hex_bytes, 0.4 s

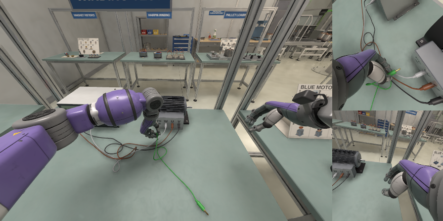R 296 280 268, -34 93 15, 39 0 92, 23, tips 15 28 124, 24 66 125, 6 66 125, -10 40 66. L -47 444 364, 50 87 3, 87 -50 3, 6, tips 15 -37 124, 24 -59 125, 6 -57 125, -10 -43 56. Base. Camera 522, 0 63 78, 100 0 0

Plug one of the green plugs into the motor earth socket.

800800800800800800C308008008008008008008008008008008008009C97B78DB7DC81D89AFFF800800800800800800800800800800800800800800800
